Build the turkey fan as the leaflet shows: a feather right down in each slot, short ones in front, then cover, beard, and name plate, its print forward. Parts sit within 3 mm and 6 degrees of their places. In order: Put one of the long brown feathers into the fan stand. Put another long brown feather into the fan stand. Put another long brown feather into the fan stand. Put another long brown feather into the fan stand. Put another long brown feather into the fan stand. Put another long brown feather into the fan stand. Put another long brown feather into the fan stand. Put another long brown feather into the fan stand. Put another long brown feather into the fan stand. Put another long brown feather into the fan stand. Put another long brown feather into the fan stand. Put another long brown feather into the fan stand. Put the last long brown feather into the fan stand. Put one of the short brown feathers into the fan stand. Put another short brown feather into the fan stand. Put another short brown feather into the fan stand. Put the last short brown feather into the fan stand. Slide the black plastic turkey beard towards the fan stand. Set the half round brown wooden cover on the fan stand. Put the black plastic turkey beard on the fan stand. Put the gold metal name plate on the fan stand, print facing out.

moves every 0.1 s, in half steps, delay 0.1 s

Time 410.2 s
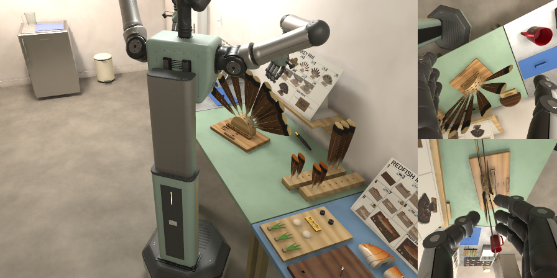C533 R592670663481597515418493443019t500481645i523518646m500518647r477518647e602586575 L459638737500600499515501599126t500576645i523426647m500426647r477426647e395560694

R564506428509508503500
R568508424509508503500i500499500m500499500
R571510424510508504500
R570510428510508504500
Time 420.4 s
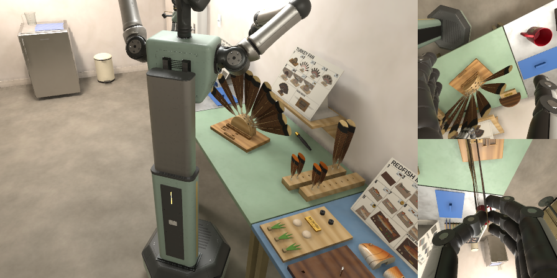C533 R547669712468592522425489435000t500492645i523507646m500507646r477507647e597574629 L459638737500600500515500599126t500576645i523426647m500426647r477426647e395560694

hold
R499502496e503506506
R499504496500500497500
R499506496
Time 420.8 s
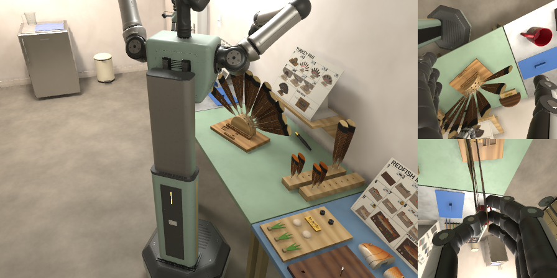C533 R547669712469592522425490435000t500492645i523507646m500507646r477507647e597574629 L459638737500600500515500599126t500576645i523426647m500426647r477426647e395560694

R499504496
R499502496501500499500
hold
hold
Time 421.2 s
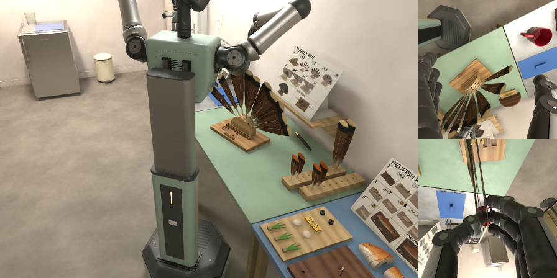C533 R547670712469593523425491435000t500492645i523507646m500507646r477507647e597574629 L459638737500600499515500599126t500576645i523426647m500426647r477426647e395560694

hold
R499500496
R500502494
R501504496
R501506496
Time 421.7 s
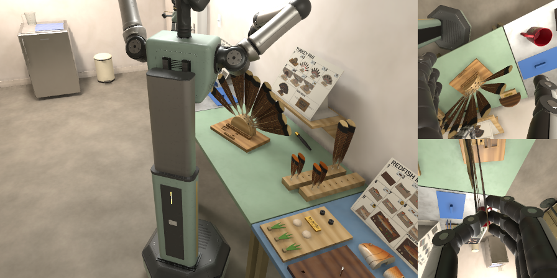C533 R547671711470593523425491435000t500492645i523507646m500507646r477507647e597574629 L459638737500600499515500599126t500576645i523426647m500426647r477426647e395560694

R501508496
R500510494
R499498499
hold
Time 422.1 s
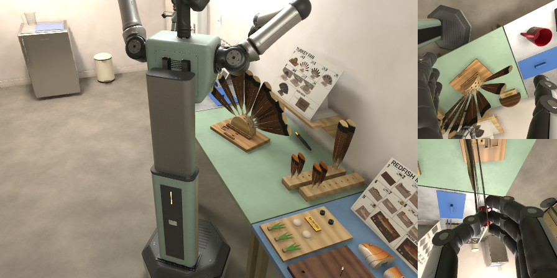C533 R547671711470592523425491435000t500492645i523507646m500507646r477507647e598574629 L458638737500600500515500599126t500576645i523426647m500426647r477426647e395560694

hold
hold
R499498496
hold
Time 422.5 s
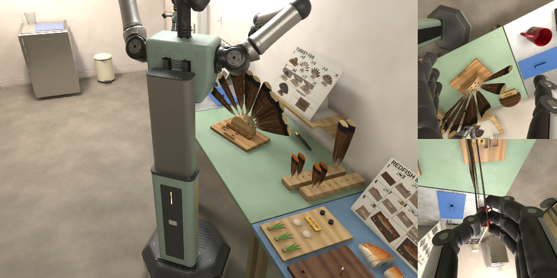C533 R547671712470593523425491435000t500492645i523507646m500507646r477507647e597574629 L459638737500600499515501599126t500576645i523426647m500426647r477426647e395560694

hold
R497496497
R496496501
Re502506510
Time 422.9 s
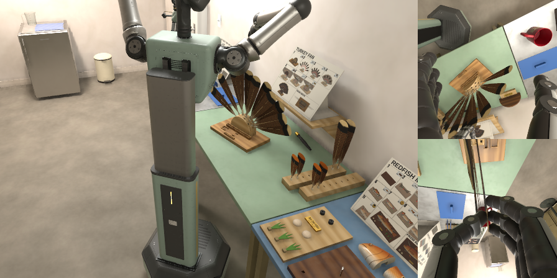C533 R547671711470593523425491435000t500492645i523507646m500507646r477507647e597574629 L459638737500600500515500599126t500576645i523426647m500426647r477426647e395560694

R496502501e507514510
R499506499t500506498r500495498
R499506496e506514508
R499506496
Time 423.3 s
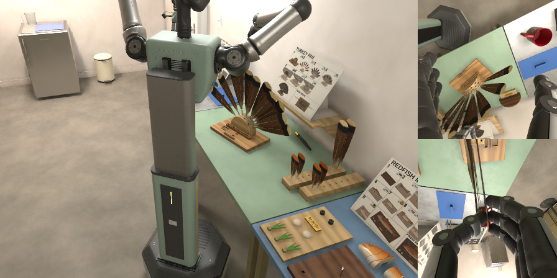C533 R547672712470593523425491435000t500492645i523507646m500507646r477507647e599577630 L459638737500600499515500599126t500576645i523426647m500426647r477426647e395560694

R499508496
R499508496
R499508496
R500508497
